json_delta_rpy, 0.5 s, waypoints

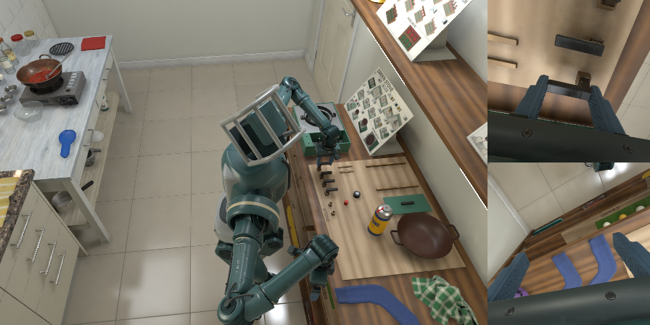R 271 -366 297, 0 0 -100, 0 100 0, 110. L 331 353 59, 0 0 -100, -97 -26 0, 52. Base. Camera 139 -852 1390, -12 65 -75, 99 16 -1

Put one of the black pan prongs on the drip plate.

{"right": {"position": {"x": -0.1, "y": -0.1, "z": 0.0}}, "left": {"position": {"x": 0.0, "y": 0.7, "z": 17.8}, "grip": 0.39}, "base": {"forward": -0.1, "left": 0.1, "turn_left": 0.0}}
